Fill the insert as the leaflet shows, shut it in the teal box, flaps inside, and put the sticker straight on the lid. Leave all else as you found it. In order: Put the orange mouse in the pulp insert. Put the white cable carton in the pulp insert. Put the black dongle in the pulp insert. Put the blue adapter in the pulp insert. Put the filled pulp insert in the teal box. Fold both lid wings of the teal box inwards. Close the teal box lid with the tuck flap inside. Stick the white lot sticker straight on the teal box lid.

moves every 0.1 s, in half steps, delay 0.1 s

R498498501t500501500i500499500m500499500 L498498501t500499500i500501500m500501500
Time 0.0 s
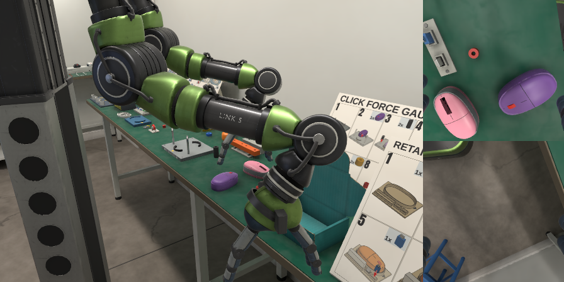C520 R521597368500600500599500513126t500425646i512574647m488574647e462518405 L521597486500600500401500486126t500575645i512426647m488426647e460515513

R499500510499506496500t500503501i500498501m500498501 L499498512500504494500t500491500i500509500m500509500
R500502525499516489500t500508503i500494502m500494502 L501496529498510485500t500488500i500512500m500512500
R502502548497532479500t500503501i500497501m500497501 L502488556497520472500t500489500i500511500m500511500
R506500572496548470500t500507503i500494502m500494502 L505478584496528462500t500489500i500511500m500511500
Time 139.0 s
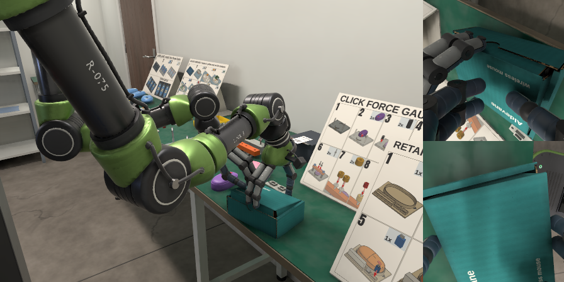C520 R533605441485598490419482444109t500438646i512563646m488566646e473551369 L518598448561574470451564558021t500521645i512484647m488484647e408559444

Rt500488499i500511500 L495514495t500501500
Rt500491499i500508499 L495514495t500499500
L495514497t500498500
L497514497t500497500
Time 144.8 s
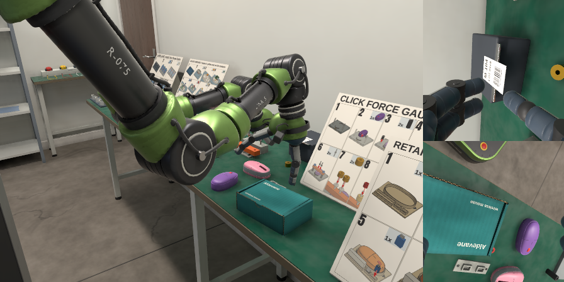C520 R531585447459589522419454536126t500423645i512575646m488576646e483545378 L558592523576550542456587476022t500520645i512481647m488481647e447551463

hold
hold
hold
Rt500505501i500498501m500494501 L505512503504500493500
Rt500512501i500490501m500486501 L512526507508500484500
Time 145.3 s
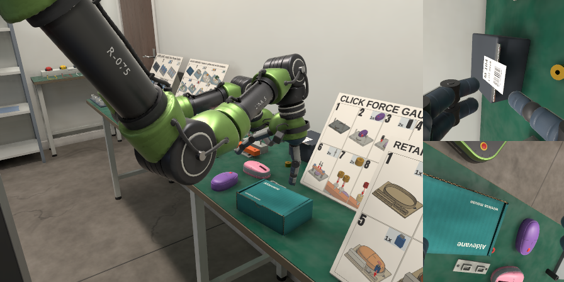C520 R531585447459589522419454536126t500424645i512575646m488576646e483545378 L558592523576550542456587476030t500524645i512477647m488477647e447551463

Rt500512500i500488501 L520544511513500474500
Rt500511499i500488500m500490499 L525550515516500471500
Rt500511500i500489500m500490500 L532544519514500477500
Rt500512500i500489500m500489500 L538530520510502484500
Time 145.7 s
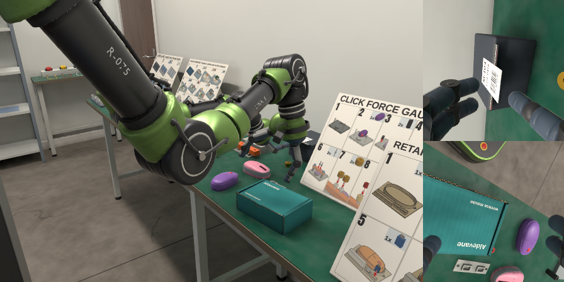C520 R531585447459589522419454536105t500438645i512562647m488560647e483545378 L562599526582537545468593482030t500524645i512477647m488477647e446551463

Rt500512500i500488500m500489500 L538516520
Rt500512500i500488500m500489500 L533508517
Rt500512500i500488500m500489500 L520502510501500498500
Rt500512500i500488500m500489500
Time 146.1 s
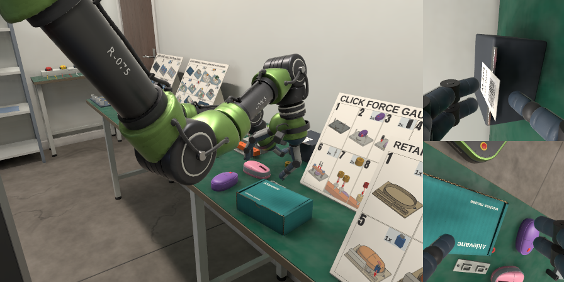C520 R531585447459589522419454536077t500453646i512547647m488547647e483545378 L568602529584531545473595485030t500524645i512477647m488477647e451548466

Rt500512500i500488500m500488500
Rt500512500i500488500m500488500
Rt500512500i500488500m500488500
Rt500512500i500488500m500488500
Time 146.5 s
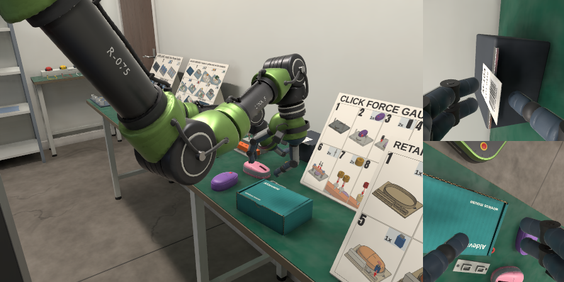C520 R531585447459589522419454536048t500468646i512533647m488533647e483545378 L569603530584531545473595485030t500524645i512477647m488477647e453548466

Rt500511500i500488500m500487500
Rt500505500i500495500m500494500
Rt500504500i500494500m500494500
Rt500504499i500497499m500497499
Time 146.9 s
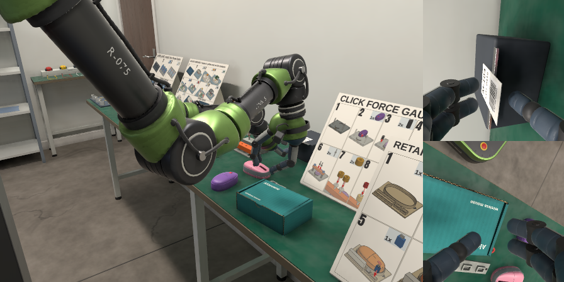C520 R531585447459589522419454536024t500479646i512521647m488520647e483545378 L569603530584531545473595485030t500524645i512477647m488477647e453548467

Rt500502500i500496500 Lt500495500i500505500m500505500
Rt500506498i500495498m500495498
Rt500511496i500492497m500491497 Lt500495500i500505500m500505500
Rt500499500i500500501m500500501 Lt500495500i500506500m500505500
Rt500495502i500502502 Lt500495500i500506500m500505500
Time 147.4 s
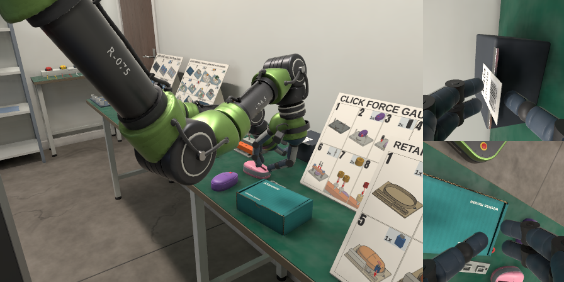C520 R531585447459589522419454536012t500486644i512516645m488515645e483545378 L569603530584531545473595485021t500519645i512482647m488482647e453548467

Lt500495500i500506500m500505500
Lt500495500i500506500m500505500
Ri500501500m500501500 Lt500495500i500506500m500505500
Lt500495500i500506500m500505500
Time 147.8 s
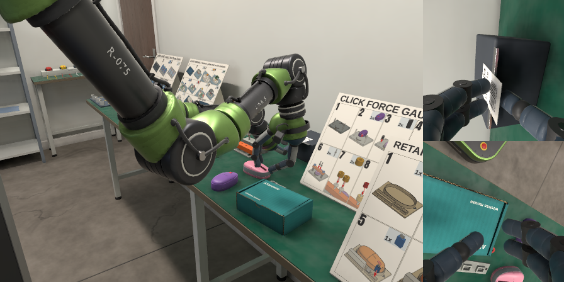C520 R531585447459589522419454536019t500481646i512517647m488517647e483545378 L569603530584531545473595485007t500513645i512489647m488488647e453548467

Lt500495500i500506500m500505500
L497496497t500495500m500505500
L486490490t500498499i500503499m500502499
L475484485t500496498i500504498m500503498
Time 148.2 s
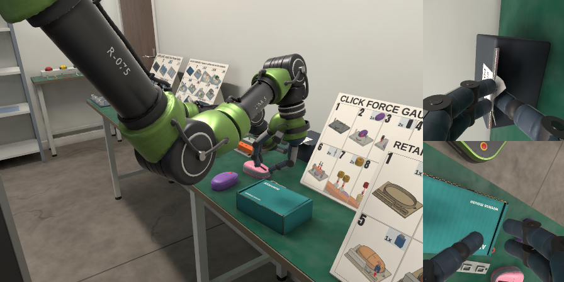C520 R531585447459589522419454536020t500481646i512518647m488518647e483545378 L569602530584531545473595485000t500508646i512494647m488493647e453548466

L461478477t500496498i500503498
L451470473i500503499m500503499
L442458468
L431452471501504504500
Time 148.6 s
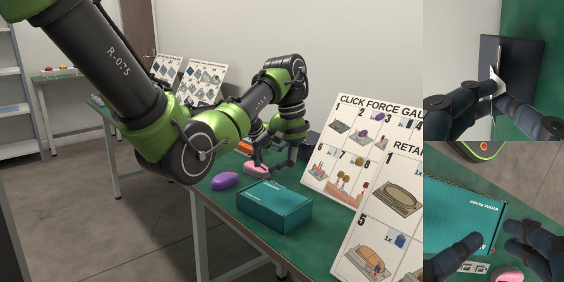C520 R531585447459589522419454536020t500481646i512518647m488518647e483545378 L563599526584531545473595485000t500507645i512495647m488494646e447551463

L412450489504516516500i500504498
L396454512507532527500t500496498
L384458533511544536500
L380462545512552540500
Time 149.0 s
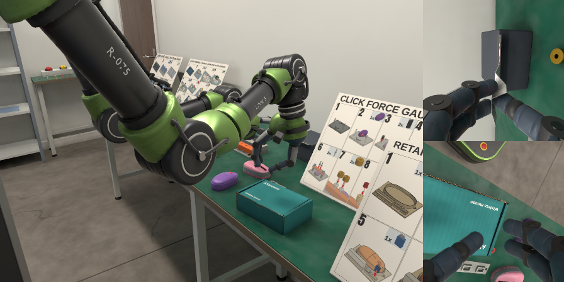C520 R531585447459589522419454536020t500481646i512518647m488518647e483545378 L548591525585538537463592491000t500507645i512496646m488494646e436555459

L379464549513554545500t500496499m500503499
L377464550512556547500i500503499
L375464550512556547500
L373462551510558546500
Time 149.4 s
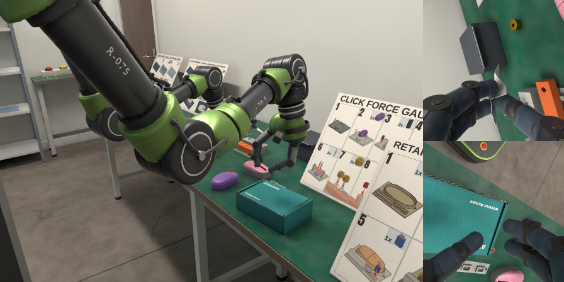C520 R531585447459589522419454536020t500481646i512518647m488518647e483545378 L531587532582554518444582509000t500507645i512496646m488494646e432555462

L370462552510558546500
L372460555509556546500
L372462555508556548500
L374462555508556548500
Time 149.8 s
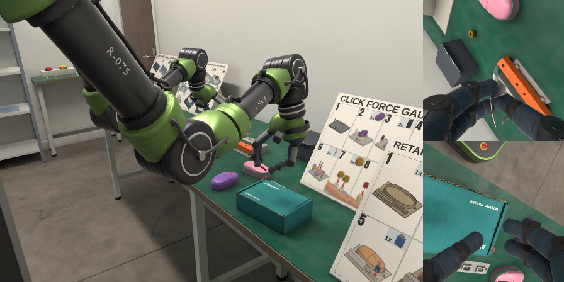C520 R531585447459589522419454536020t500481646i512518647m488518647e483545378 L510581540568573497432565534000t500507645i512496647m488494646e433553470

L375462556508556548500
L378462552506556547500
L386464548507552545500
L398470541506546541500
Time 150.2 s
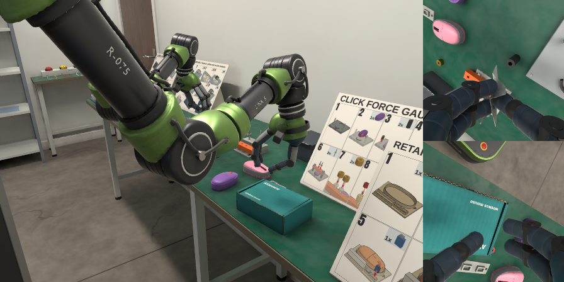C520 R531585447459589522419454536020t500481646i512518647m488518647e483545378 L487575550541589482434543561000t500507645i512496647m488494646e435550480

L421476533504536532500
L444482522502526523500
L468488512
L484494504502508507500
